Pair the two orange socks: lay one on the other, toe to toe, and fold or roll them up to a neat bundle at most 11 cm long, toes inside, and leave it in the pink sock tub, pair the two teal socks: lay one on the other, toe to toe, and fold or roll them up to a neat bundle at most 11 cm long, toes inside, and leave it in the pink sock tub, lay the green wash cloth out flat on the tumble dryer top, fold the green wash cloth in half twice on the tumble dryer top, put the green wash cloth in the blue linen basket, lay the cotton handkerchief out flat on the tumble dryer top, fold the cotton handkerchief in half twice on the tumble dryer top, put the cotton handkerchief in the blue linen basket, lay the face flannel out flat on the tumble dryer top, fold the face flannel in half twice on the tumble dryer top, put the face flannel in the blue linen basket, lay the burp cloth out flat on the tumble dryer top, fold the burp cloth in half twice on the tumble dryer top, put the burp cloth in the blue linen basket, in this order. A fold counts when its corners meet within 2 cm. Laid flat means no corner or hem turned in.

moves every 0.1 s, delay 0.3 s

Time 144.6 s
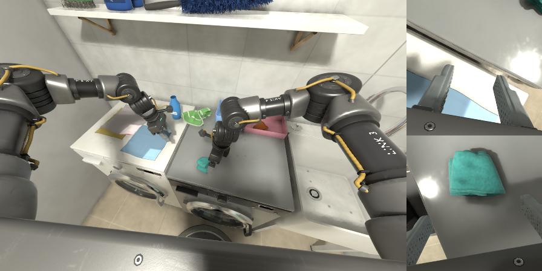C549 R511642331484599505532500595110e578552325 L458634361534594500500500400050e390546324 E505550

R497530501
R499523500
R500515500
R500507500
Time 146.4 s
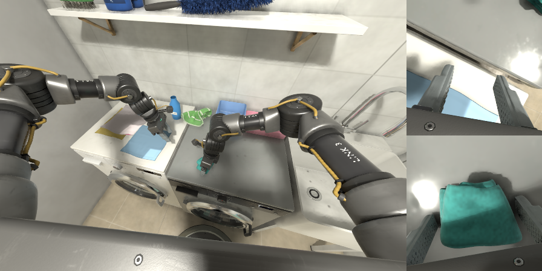C549 R503661334484599505532500595097e569566324 L458634361534594500500500400050e390546324 E505550

hold
R501500499500500500492
hold
R500500500
hold
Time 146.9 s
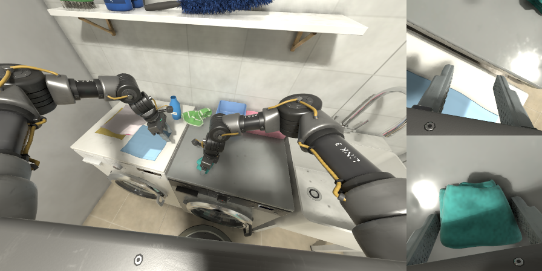C549 R503661334484599505532500595082e569566324 L458634361534594500500500400050e390546324 E505550

R500499500500500500490
R500499500500500500490
hold
hold
R500500500500500500492
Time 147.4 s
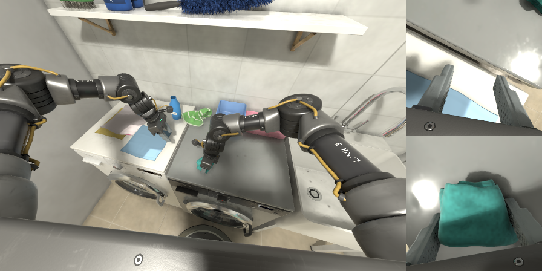C549 R503661334484599505532500595071e569566324 L458634361534594500500500400050e390546324 E505550

hold
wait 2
R501500499500500500492
hold
R500500500500500500503
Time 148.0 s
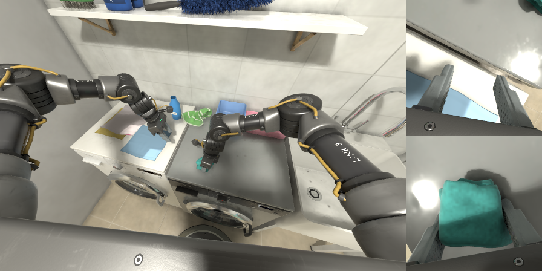C549 R503661334484599505532500595063e569566324 L458634361534594500500500400050e390546324 E505550

hold
hold
R500500500500500500490
R500500500500500500490
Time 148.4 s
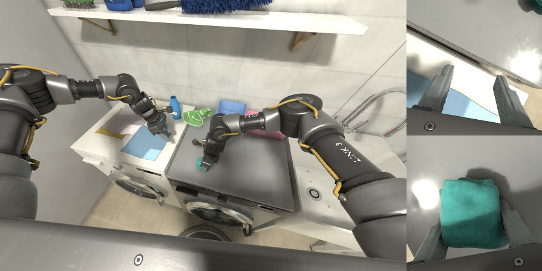C549 R503661334484599505532500595055e569566324 L458634361534594500500500400050e390546324 E505550

R500500500500500500490
hold
hold
hold
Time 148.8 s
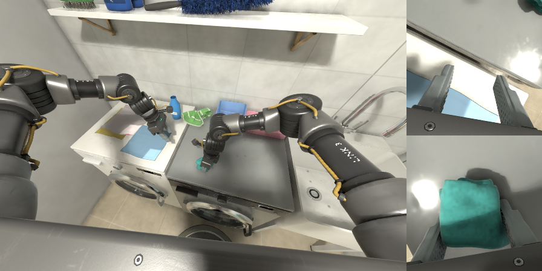C549 R503661334484599505532500595055e569566324 L458634361534594500500500400050e390546324 E505550

R501499499500500500494
hold
R500500500
hold
hold
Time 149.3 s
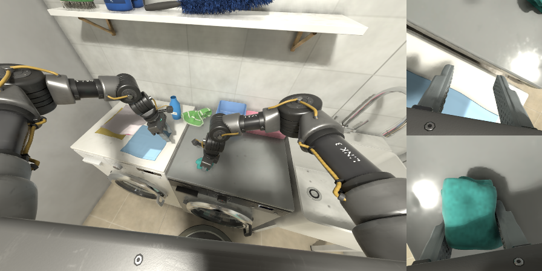C549 R504661334484599505532500595042e569566324 L458634361534594500500500400050e390546324 E505550

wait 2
R501495500501500500505
R502488500
R504479501
R508472502500501500495
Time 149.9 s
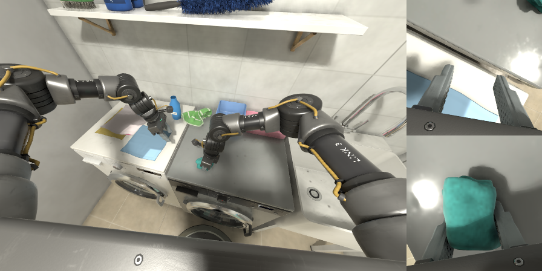C549 R503661334484599505532500595042e569566324 L458634361534594500500500400050e390546324 E505550

R516472504501502500500e516477501
R524478507502502499500e523480499
R530484510503502499500e525483498
R533488511503503499500
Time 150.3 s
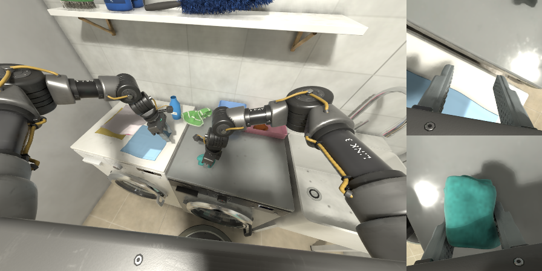C549 R506652335484598506533499594042e572560325 L458634361534594500500500400050e390546324 E505550

R534490512
R534490513502502499505
R534493512502502499500
R534493512502502500500
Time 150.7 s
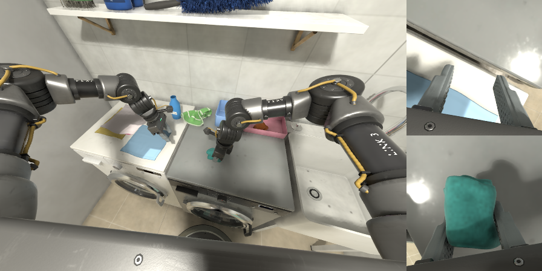C550 R519644339485598511537495593042e582552324 L458634361534594500500500400050e390546324 E505550

R534493513502501500495
R534493513502501499500
R534494513502502499500e524492490
R534494514502502499500e522491490
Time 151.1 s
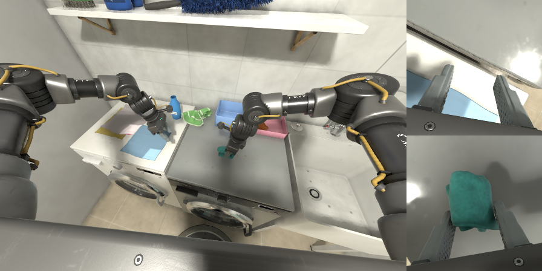C549 R533641344486598514539492592047e595549321 L458634361534594500500500400050e390545324 E505550

R533495514
R534494514502502500500
R534496514502502499500
R534496515502502499505
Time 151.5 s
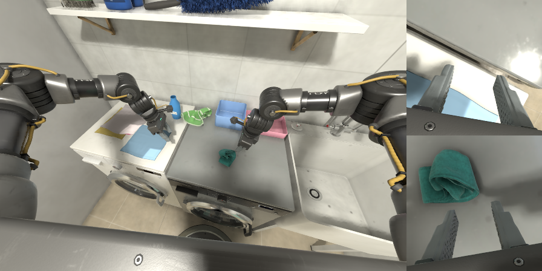C549 R547638350488598517541489591042e606546317 L458634361534594500500500400050e390545324 E505550

R533497516502502499500
R533498516502502499500
R532499517503502499497e512497492
R533499519503502499500
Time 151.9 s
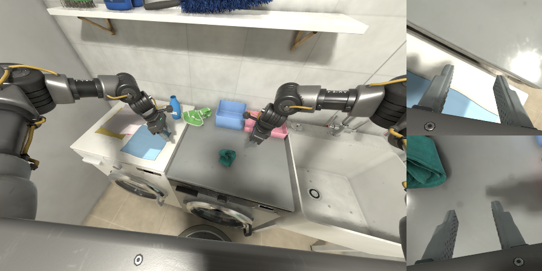C549 R561637357489597520543487589047e615545312 L458634361534594500500500400050e390545324 E505550

R532499519502502499500
R532500519502502499500
R531500520502502498500
R531501520502502498500
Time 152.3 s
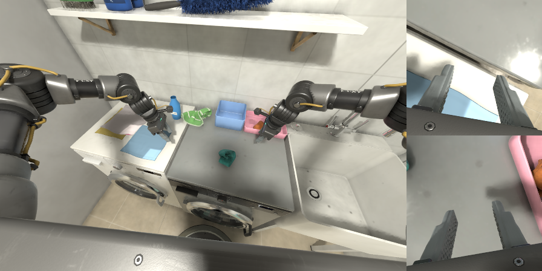C549 R575637364491597524545483588044e620545308 L458634361534594500500500400050e390546324 E505550

R530500521502502499500
R530500521502502499500
R530500522503502498500
R530501522503502498500
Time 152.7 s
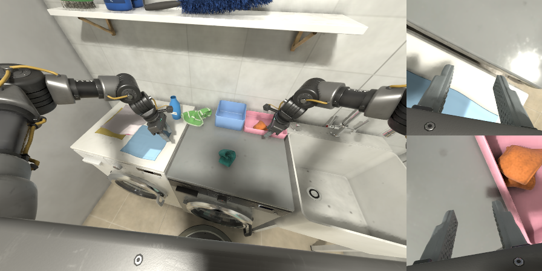C549 R588637373493596526547480586044e623546307 L458634361534594500500500400050e390546324 E505550

R530501522503503498500
R529501523503503498500e492502506
R527501525503503498500
R523503528503503498500
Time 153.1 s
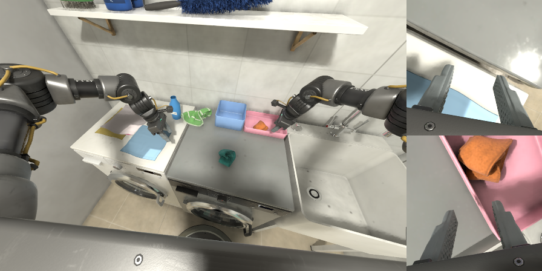C549 R601637382496596529549476584044e622547307 L458634361534594500500500400050e390546324 E505550

R518509527502502498500
R513515524
R508515516
R503512508
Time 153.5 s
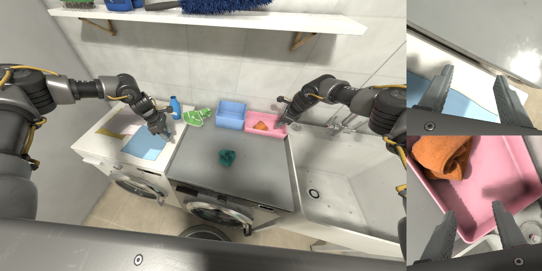C549 R612639393499594533552472581044e617550311 L458634361534594500500500400050e390546324 E505550

R501506502
hold
hold
hold
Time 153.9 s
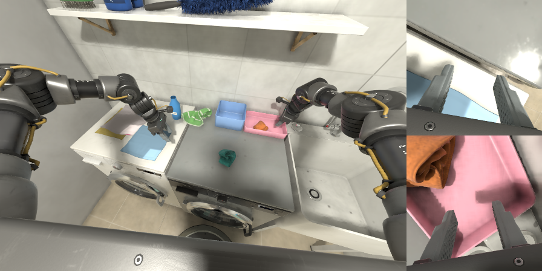C550 R615644399500594533552472581044e607558316 L458635361534594500500500400050e390546324 E505550

hold
hold
R498496497
R496491493499499501500
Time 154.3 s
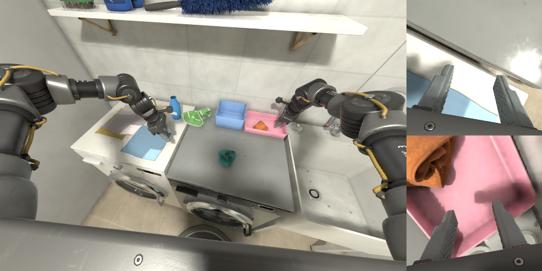C549 R615644399500594533552471581044e606558316 L458634361534594500500500400050e390546324 E505550

R489485486497498502500
R482482479496497503500
R476483475496497503500
R472487474496497503500
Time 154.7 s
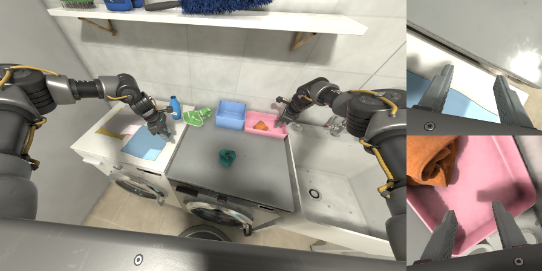C549 R614642397499595532551473581044e609556315 L458634361534594500500500400050e390546324 E505550

R469490474496497503500e514485491
R469494473496498503500e511487492
R468497473496498503500
R468499473496498503505
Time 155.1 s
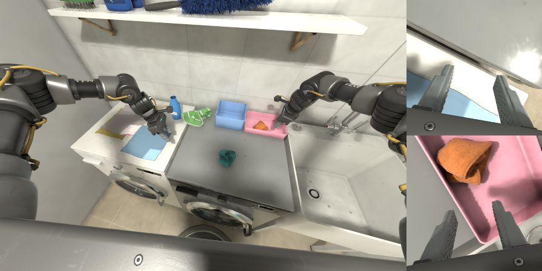C549 R603636387494596527549479585044e617549311 L458634361534594500500500400050e390546324 E505550

R467499475497498503500
R466500476497498503500
R466501477497498503497
R466501478497498503500
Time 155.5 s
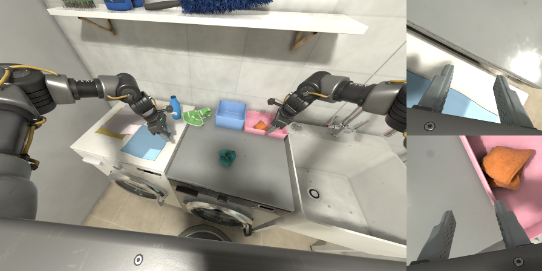C549 R590634376490597523547485587049e621545308 L458634361534594500500500400050e390546324 E505550

R465501478497499503500
R465501478497499502500
R465501478497498502500e491498506
R465502479498498502500
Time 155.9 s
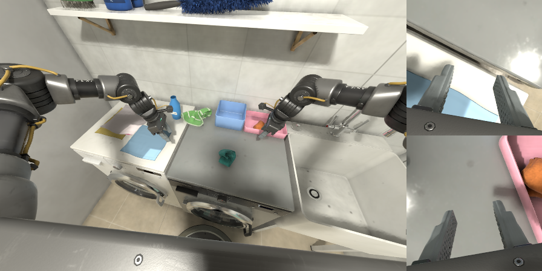C549 R576634366486597519546490588046e621545308 L458634361534594500500500400050e390546324 E505550

R465502479498499502505
R464501479498499502503
R465502479498499502500
R466503480498499502500
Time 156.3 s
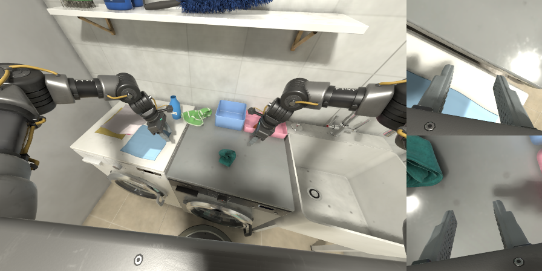C549 R561635357483597515544494590046e618545310 L458634361534594500500500400050e390545324 E505550

R466503480498499502500
R469502481498499502500
R476501486
R485501491499499501500
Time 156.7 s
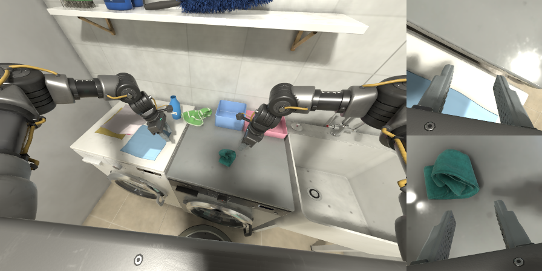C549 R546636348480597512543497590049e612547313 L458634361534594500500500400050e390545324 E505550

R493501495
Re497496501
hold
hold
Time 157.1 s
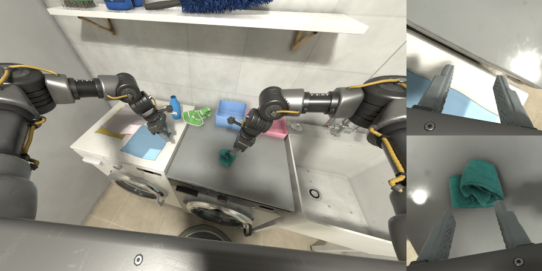C549 R537636343478597510542500591049e607549316 L458634361534594500500500400050e390545324 E505550

R498501501499501499500
R495503502497503497500
R490505503495506493500
R487508504494508490503
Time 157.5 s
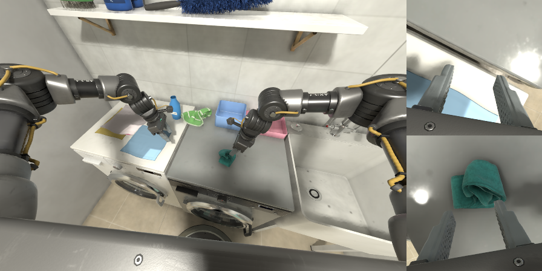C549 R537637343478597510542500591049e606548317 L458634361534594500500500400050e390546324 E505550

R485509505493508489500
R486510504492509489496
R487510503492509488500e451499511
R489510503493509488496e447496507
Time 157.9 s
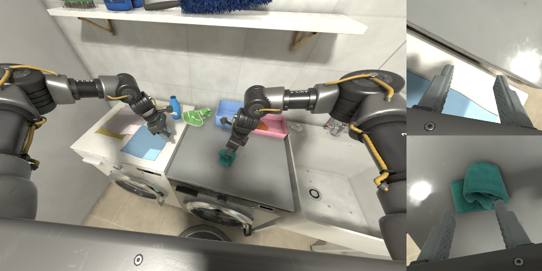C549 R533639344489599504550501587050e595548321 L458634361534594500500500400050e390546324 E505550

R492509503493509488500e451498505
R494510502493509489500e454502502
R497513501495507492500e465505500
R499518500497504495500e476510499
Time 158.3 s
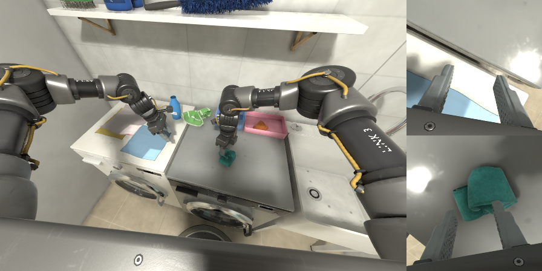C549 R528644346506600493561502579044e574547325 L458634361534594500500500400050e390545324 E505550

R502521499
R503521499
R502516500
R501510500
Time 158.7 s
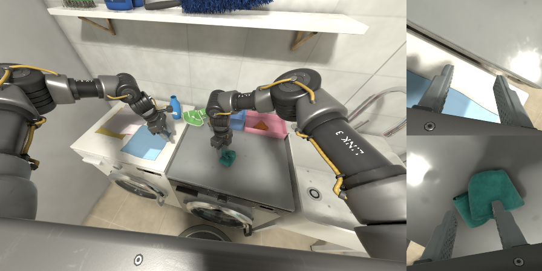C549 R527650346515598485568500573044e559550325 L458634361534594500500500400050e390545324 E505550

R500504500
hold
hold
R501500500
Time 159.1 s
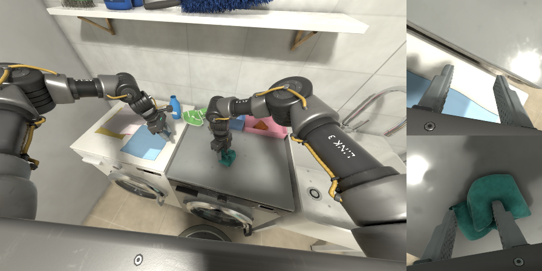C549 R527655346515598485568500573044e558555325 L458634361534594500500500400050e390545324 E505550

R501500500500500500497
hold
R501500501
R501500502500500500497
R502500502
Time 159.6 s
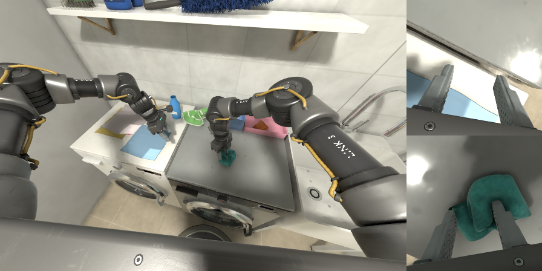C549 R527656346515598486568500573044e558555325 L458634361534594500500500400050e390545324 E505550

R502500501500500500497
R502500501
R502499502500500500497
R502499502
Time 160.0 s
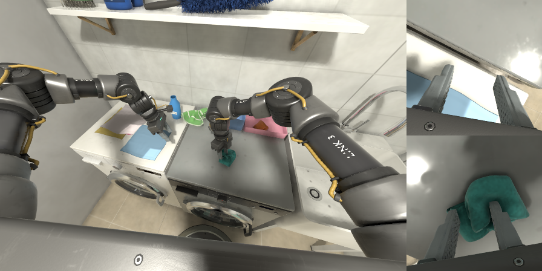C549 R528656347515598486568500573038e558555325 L458634361534594500500500400050e390545324 E505550

R502500502500500500497
R502500502
R502500501500500500497
R502500501
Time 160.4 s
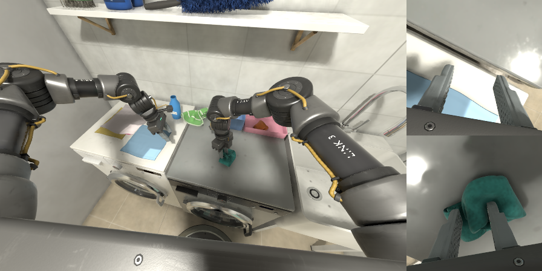C549 R529655347515598486568500573032e558555325 L458634361534594500500500400050e390545324 E505550

R502500502500500500497
hold
R501500501500500500497
hold
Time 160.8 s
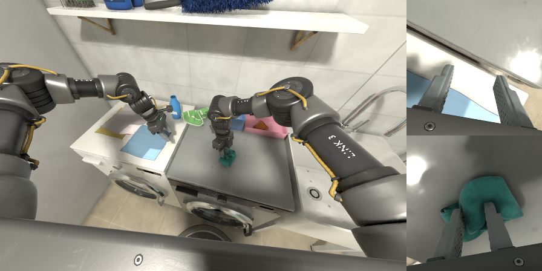C549 R529655348515598486568500573026e559555325 L458634361534594500500500400050e390545324 E505550

R500500500500500500497
hold
R500500500500500500497
hold
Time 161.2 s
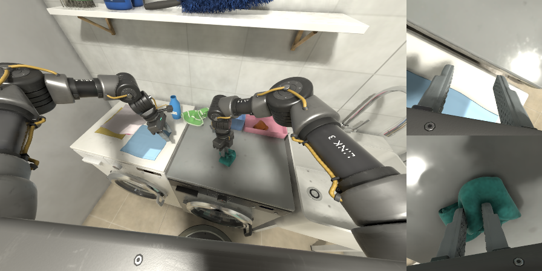C549 R530655349515598485568500573020e559555325 L458634361534594500500500400050e390545324 E505550

R501500500500500500497
hold
R500499500500500500497
hold
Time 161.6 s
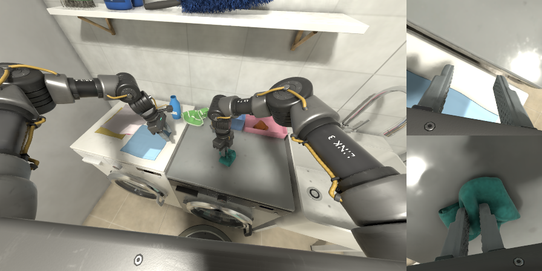C549 R530655349515598485568500573014e558555325 L458634361534594500500500400050e390545324 E505550

hold
hold
R500500499501500500497
hold
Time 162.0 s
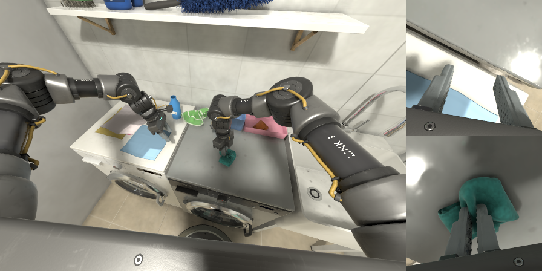C549 R530655349515598485568500573008e558555325 L458634361534594500500500400050e390545324 E505550

R501500500500500500500
hold
hold
hold
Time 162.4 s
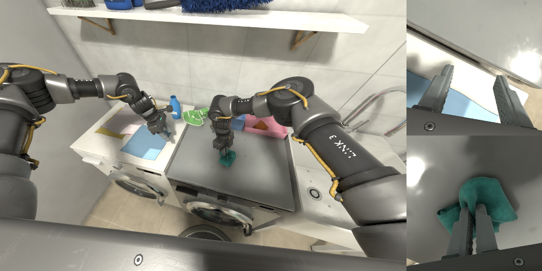C549 R530655349515598486568500573006e559555325 L458634361534594500500500400050e390545324 E505550

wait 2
R500498499502500501500
R501496499504500501500
R503492498507500501500
R505490497510499502500
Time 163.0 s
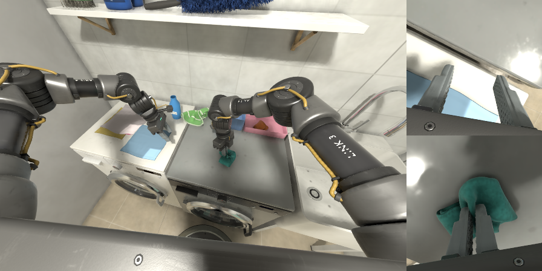C549 R530655349515598486568500573006e559555325 L458634361534594500500500400050e390545324 E505550

R505490495513499503500
R504491494515499504500
R504493492516499503500e521489499
R504497490516499501500
